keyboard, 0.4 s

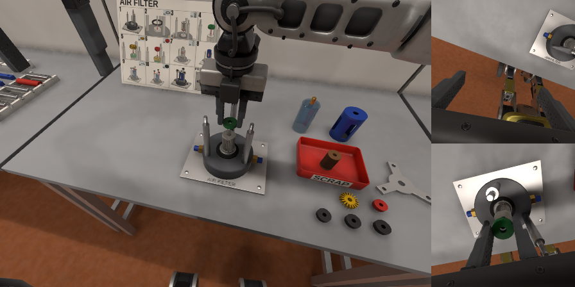R 32 274 297, 0 100 0, 97 0 -23, 31. L -204 114 233, 0 100 0, 100 0 -9, 110. Base. Head 5 50. Camera 427, 0 77 64, 100 0 0

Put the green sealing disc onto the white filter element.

R> f4 x7
